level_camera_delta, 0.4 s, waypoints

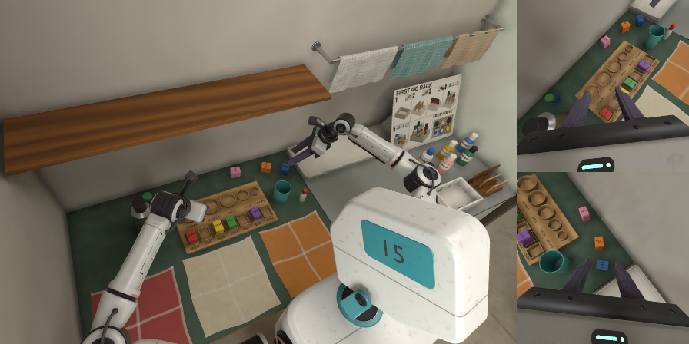R 245 919 806, -48 87 14, 29 0 96, 57. L -96 865 519, 17 84 52, 95 0 -30, 59. Base. Camera 1792, 9 79 61, 99 -12 0

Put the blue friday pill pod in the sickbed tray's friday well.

R499504500 L442488486501468500506 B500500500
